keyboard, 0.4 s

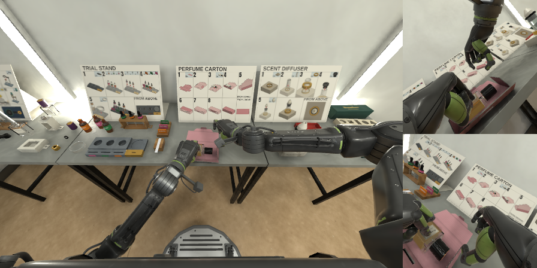R 68 457 409, -27 92 29, -24 -35 91, 37, tips 15 11 114, 15 83 115, 6 43 74, -10 40 66, -22 39 60. L -17 497 361, 27 74 62, -30 67 -68, 0, tips 21 -44 80, 17 -49 125, 6 -43 75, -10 -40 66, -22 -39 60. Base. Camera 538, 0 74 68, 100 0 0

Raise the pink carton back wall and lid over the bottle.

R> d11 f15 w37 k15 e5 l4 x1
